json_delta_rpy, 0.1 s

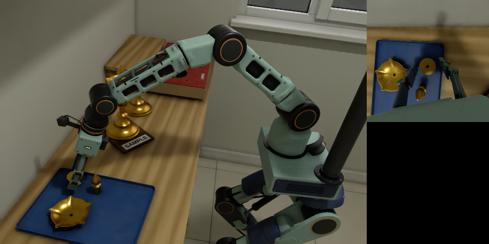R 702 215 44, 34 7 -94, 21 -98 0, 68. Base. Camera 390 887 739, 0 -82 -57, -99 -6 9

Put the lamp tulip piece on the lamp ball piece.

{"arm": {"position": {"x": -0.4, "y": 0.6, "z": 0.3}, "grip": 0.42}}
